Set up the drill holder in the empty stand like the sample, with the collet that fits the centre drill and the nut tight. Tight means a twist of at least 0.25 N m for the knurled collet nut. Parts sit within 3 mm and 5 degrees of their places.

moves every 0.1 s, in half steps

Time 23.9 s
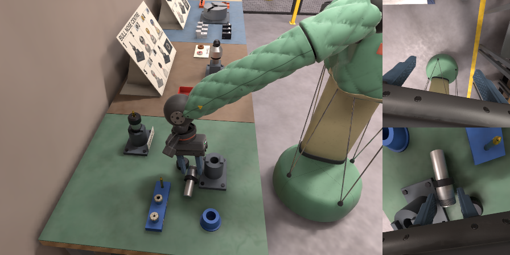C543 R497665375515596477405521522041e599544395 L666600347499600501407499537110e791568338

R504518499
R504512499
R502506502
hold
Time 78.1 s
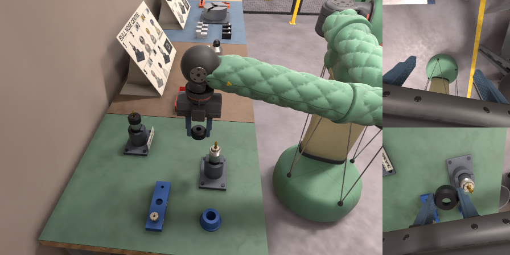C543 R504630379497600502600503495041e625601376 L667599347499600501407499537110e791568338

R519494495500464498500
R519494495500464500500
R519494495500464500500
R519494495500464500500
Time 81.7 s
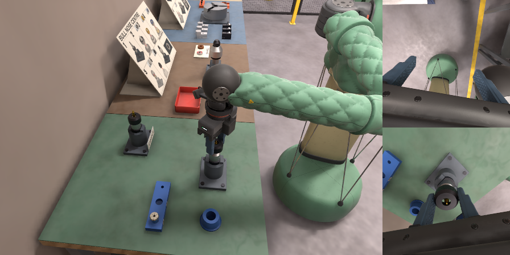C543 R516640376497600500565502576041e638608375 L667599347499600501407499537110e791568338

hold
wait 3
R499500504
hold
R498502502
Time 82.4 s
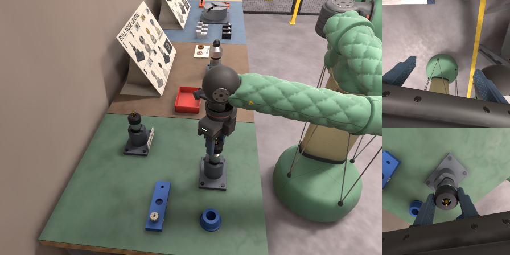C543 R516641376497600500565502576041e638608376 L667599347499600501407499537110e791568338

R498502502
R499502504
R499502504
R498502502
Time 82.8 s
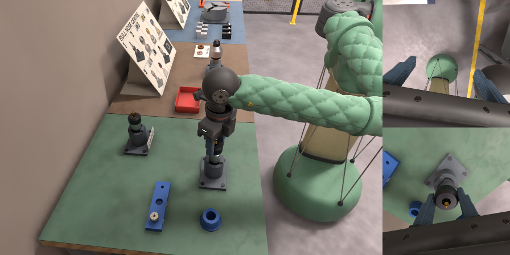C543 R516642376497600500565502576041e638609376 L667599347499600501407499537110e791568338

R498502502
hold
R499500504
hold
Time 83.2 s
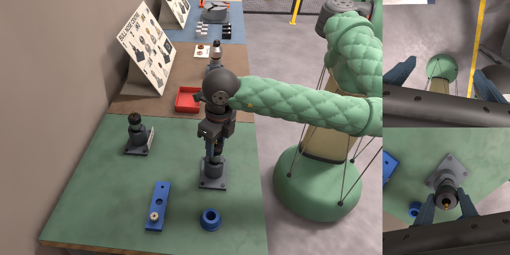C543 R516642376497600500565502576041e638609376 L667599347499600501407499537110e791568338

hold
hold
R499500504
hold
R499502504
R499504504
hold
R499506504
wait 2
R501506504500506500500
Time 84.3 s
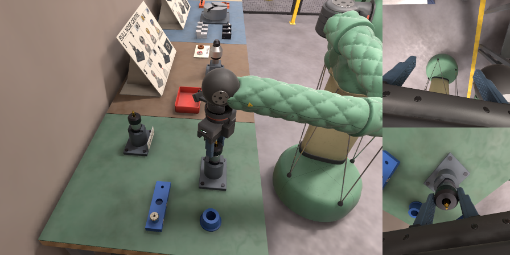C543 R516642376497600499566503575041e638609376 L667599347499600501407499537110e791568338

R500504502500516500500
R500504502500526500500
R500504502500534500500
R498504502500542500500
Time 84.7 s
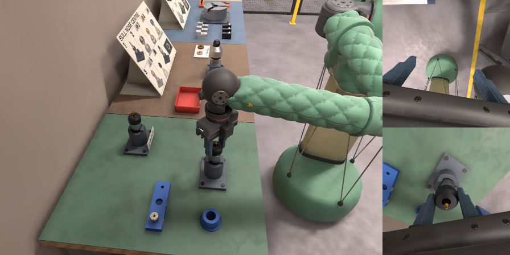C543 R516642376497600500580502560041e638609376 L667599347499600501407499537110e791568338

R498504502500552500500
R498504502500562500500
R498504502500568500500
R500504502500574500500
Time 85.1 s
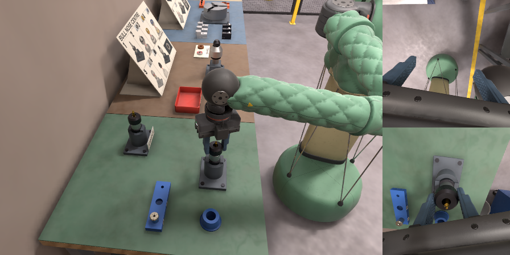C543 R516642375497600502599502517041e638608376 L667599347499600501407499537110e791568338

R498504502500572500500
R498504502500572500500
R498504502500572500500
R500504502500574500500
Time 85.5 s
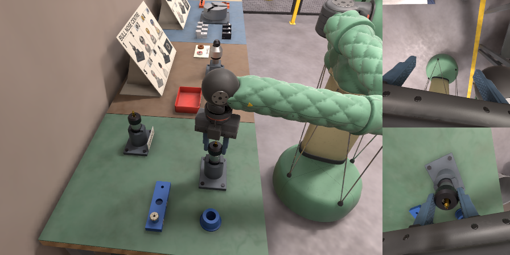C543 R515642375498600503593502464041e638607375 L667599347499600501407499537110e791568338

R500502502500574500500
R498502502500574500500
R498502502500572500500
R498502502500572502500
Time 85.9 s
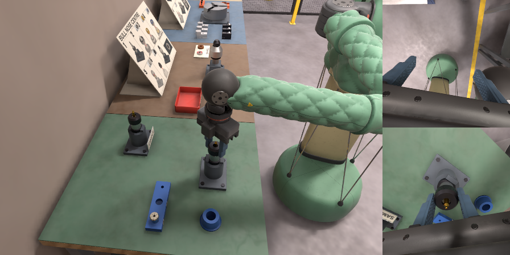C543 R514642375500600503561503421041e638606375 L667599347499600501407499537110e791568338

R499502504500574502500
R499502504500574500500
R498502502500572500500
R498502502500572502500
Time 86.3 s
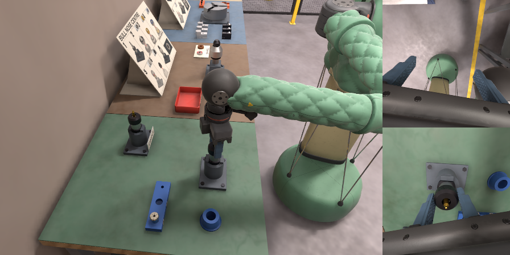C543 R513643375501600503512503401041e638606375 L667599347499600501407499537110e791568338

R498502502500572500500
R498502502500574500500
R499502504500574500500
R499502504500574500500
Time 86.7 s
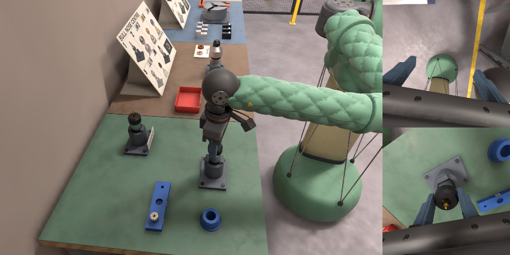C543 R512643376503600502458502409041e638605375 L667599347499600501407499537110e791568338

R499502504500572500500
R499502504500572500500
R499502504500572500500
R499502504500574500500
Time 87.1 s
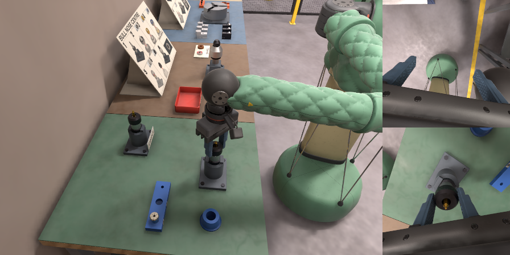C543 R513643377503600500418502443041e639604375 L667599347499600501407499537110e791568338

R499502504500574500500
R499502504500574500500
R499502504500574500500
R499502504500572500500
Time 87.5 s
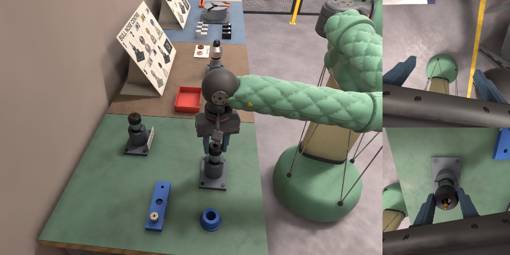C543 R513643378503600498400502494041e639604375 L667599347499600501407499537110e791568338

R499502504500572500500
R499502504500574500500
R499502504500572500500
R499502504500566500500
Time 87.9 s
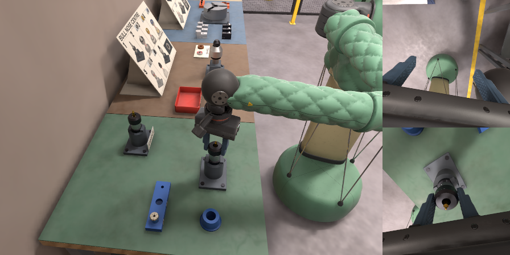C543 R514643378501600497411502546041e639603375 L667599347499600501407499537110e791568338

R499502504500558500500
R499502504500546500500
R499502504500538500500
R499502504500530500500
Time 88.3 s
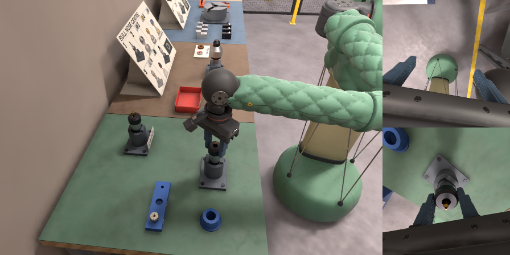C543 R515643378501600497431503572041e639603375 L667599347499600501407499537110e791568338

R499500504500522500500
hold
R499500504500504500500
hold
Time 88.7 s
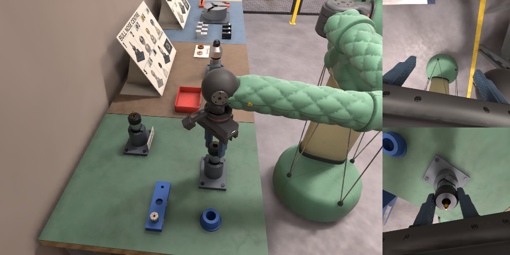C543 R515643378500600497437503577041e639603375 L667599347499600501407499537110e791568338

hold
R501500504500500500515
hold
hold
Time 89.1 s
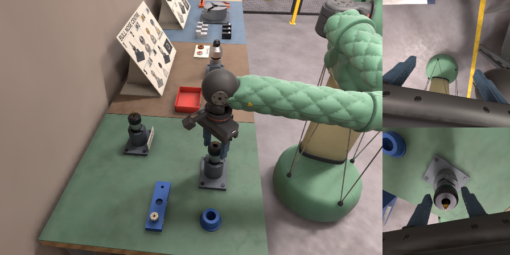C543 R515643379500600497437502577056e639603375 L666599347499600501407499537110e791568338

R498496502500496500500
R498496502500482500500
R498498502500466500500
R500498502500444500500
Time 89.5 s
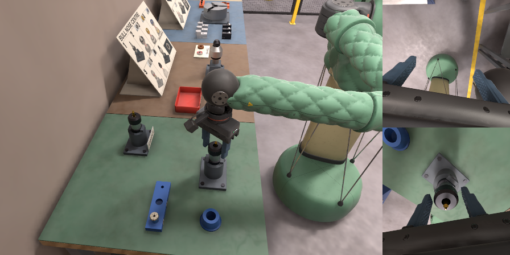C543 R515643379501600497423502564056e639603375 L667599347499600501407499537110e791568338

R501498504500426500500
R499498504500412500500
R498500502500402500500e496506501
R498500502500398500500
